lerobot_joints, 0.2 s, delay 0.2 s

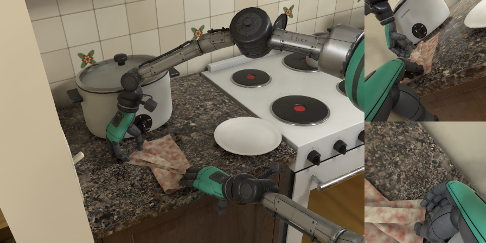R joints -67 116 29 49 142 -50 -46, 461 -626 21, -30 -7 -95, 94 15 -30, 32, tips 15 23 124, 21 70 125, 4 70 125, -13 71 122, -28 73 109. L joints 65 -22 -99 57 -139 20 -150, 345 -399 -10, 11 -38 -92, -26 88 -40, 96, tips 15 12 123, 21 -106 124, 4 -107 125, -13 -107 122, -28 -104 102. Torso joints 321. Camera 669 220 669, -34 -77 -54, -90 44 -6
{"right_j1.pos": -67.1, "right_j2.pos": 115.8, "right_j3.pos": 28.8, "right_j4.pos": 48.9, "right_j5.pos": 141.8, "right_j6.pos": -50.4, "right_j7.pos": -45.7, "right_grip.pos": 33, "right_thumb_x.pos": 15.1, "right_thumb_y.pos": 23.4, "right_thumb_z.pos": 124.3, "right_index_x.pos": 21.1, "right_index_y.pos": 69.7, "right_index_z.pos": 124.8, "right_middle_x.pos": 4.0, "right_middle_y.pos": 70.5, "right_middle_z.pos": 125.3, "right_ring_x.pos": -12.5, "right_ring_y.pos": 70.9, "right_ring_z.pos": 121.7, "right_little_x.pos": -27.9, "right_little_y.pos": 72.6, "right_little_z.pos": 109.2, "left_j1.pos": 64.8, "left_j2.pos": -22.2, "left_j3.pos": -99.3, "left_j4.pos": 57.0, "left_j5.pos": -139.4, "left_j6.pos": 19.8, "left_j7.pos": -150.0, "left_grip.pos": 100, "left_thumb_x.pos": 15.0, "left_thumb_y.pos": 12.1, "left_thumb_z.pos": 123.1, "left_index_x.pos": 21.0, "left_index_y.pos": -106.2, "left_index_z.pos": 124.0, "left_middle_x.pos": 3.9, "left_middle_y.pos": -106.9, "left_middle_z.pos": 124.9, "left_ring_x.pos": -12.5, "left_ring_y.pos": -106.9, "left_ring_z.pos": 121.6, "left_little_x.pos": -28.1, "left_little_y.pos": -104.4, "left_little_z.pos": 102.2, "t1.pos": 321.0}

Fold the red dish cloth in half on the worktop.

{"right_j1.pos": -65.4, "right_j2.pos": 116.0, "right_j3.pos": 27.1, "right_j4.pos": 52.6, "right_j5.pos": 140.5, "right_j6.pos": -46.3, "right_j7.pos": -38.7, "right_grip.pos": 40, "right_thumb_x.pos": 15.3, "right_thumb_y.pos": 23.7, "right_thumb_z.pos": 124.2, "right_index_x.pos": 21.8, "right_index_y.pos": 82.8, "right_index_z.pos": 126.2, "right_middle_x.pos": 3.9, "right_middle_y.pos": 70.3, "right_middle_z.pos": 125.0, "right_ring_x.pos": -12.5, "right_ring_y.pos": 71.3, "right_ring_z.pos": 121.6, "right_little_x.pos": -27.9, "right_little_y.pos": 72.7, "right_little_z.pos": 109.2, "left_j1.pos": 65.4, "left_j2.pos": -22.8, "left_j3.pos": -100.0, "left_j4.pos": 56.0, "left_j5.pos": -137.5, "left_j6.pos": 19.6, "left_j7.pos": -150.9, "left_grip.pos": 100, "left_thumb_x.pos": 15.0, "left_thumb_y.pos": 12.0, "left_thumb_z.pos": 123.1, "left_index_x.pos": 21.1, "left_index_y.pos": -105.7, "left_index_z.pos": 124.2, "left_middle_x.pos": 4.0, "left_middle_y.pos": -102.9, "left_middle_z.pos": 125.9, "left_ring_x.pos": -12.6, "left_ring_y.pos": -106.9, "left_ring_z.pos": 121.5, "left_little_x.pos": -28.2, "left_little_y.pos": -104.4, "left_little_z.pos": 102.2, "t1.pos": 320.7}
